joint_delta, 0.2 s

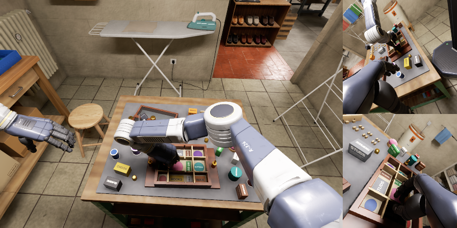R joints -13 71 -102 54 75 -110 171, 432 -21 64, -1 -8 -100, -18 -98 8, 12, tips 15 33 125, 24 61 126, 6 60 125, -10 40 62, -22 40 56. L joints 70 68 -68 75 101 -104 -86, 430 364 211, 0 0 -100, 3 100 0, 96, tips 15 12 123, 21 -106 124, 4 -106 125, -13 -107 122, -28 -104 102. Torso joints 678. Base. Camera 113 -4 698, 67 -6 -74, -9 -100 0

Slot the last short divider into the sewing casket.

R520571462562560491495499t500500500i500499500m500500500r500500501l500501501 L500502501500502499502500 T498 B500500500
